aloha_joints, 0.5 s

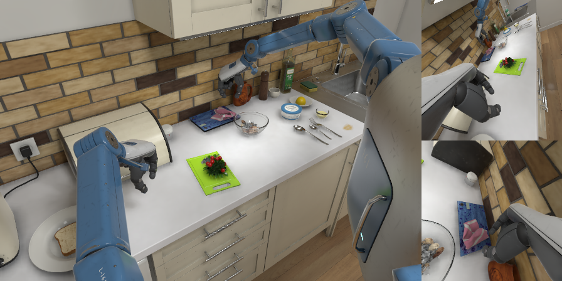R joints 4 95 -35 67 127 -30 -50, 548 -970 1050, -3 -21 -98, 100 6 -4, 23, tips 22 36 177, 22 97 178, 9 62 106, -14 57 94, -31 55 85. L joints 68 8 -73 74 92 -62 -40, 710 -230 1105, -2 -11 -99, 11 99 -11, 20, tips 21 -37 177, 22 -96 178, 9 -62 105, -14 -57 94, -30 -55 85. Torso joints 568. Camera 370 439 1765, 16 -80 -58, -98 -19 -2
[1.194, 0.140, -1.273, 1.299, 1.602, -1.076, -0.696, 0.15, 0.021, -0.037, 0.177, 0.022, -0.096, 0.178, 0.009, -0.062, 0.105, -0.014, -0.057, 0.094, -0.030, -0.055, 0.085, 0.075, 1.650, -0.614, 1.165, 2.218, -0.517, -0.879, 0.17, 0.022, 0.036, 0.177, 0.022, 0.097, 0.178, 0.009, 0.062, 0.106, -0.014, 0.057, 0.094, -0.031, 0.055, 0.085, 0.568]

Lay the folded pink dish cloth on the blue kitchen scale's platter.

[1.194, 0.141, -1.273, 1.300, 1.601, -1.075, -0.695, 0.15, 0.021, -0.037, 0.176, 0.021, -0.096, 0.178, 0.009, -0.061, 0.105, -0.014, -0.057, 0.094, -0.030, -0.056, 0.085, 0.073, 1.663, -0.726, 1.195, 2.388, -0.421, -1.004, 0.09, 0.022, 0.043, 0.177, 0.022, 0.089, 0.178, 0.009, 0.062, 0.105, -0.014, 0.057, 0.094, -0.030, 0.056, 0.084, 0.568]
